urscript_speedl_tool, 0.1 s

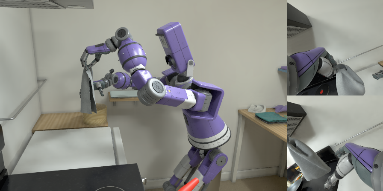R -279 382 1266, 10 34 -94, -98 -10 -14, 96, tips 15 -9 124, 21 104 125, 4 104 125, -12 104 122. L -257 200 1109, -38 92 12, 90 33 27, 0, tips 15 -46 122, 21 -57 125, 5 -56 124, -12 -52 122. Base. Camera 724, 1 29 96, 100 -2 0

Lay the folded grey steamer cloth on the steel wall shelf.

speedl(in_tool([-0.062, 0.014, 0.076, 0.27, 0.48, 0.05]), a=5) # right
rq_move(0) # right
set_thumb([0.000, 0.011, 0.004]) # right
set_index([0.000, 0.000, 0.000]) # right
set_middle([0.000, 0.000, 0.000]) # right
set_ring([0.000, -0.011, 0.000]) # right
speedl(in_tool([0.000, 0.000, 0.000, 0.00, 0.00, 0.00]), a=5) # left
rq_move(255) # left
set_thumb([0.000, 0.000, 0.000]) # left
set_index([0.000, 0.000, 0.000]) # left
set_middle([0.000, 0.000, 0.000]) # left
set_ring([0.000, 0.000, 0.000]) # left
set_base([0.000, 0.000, 0.00])
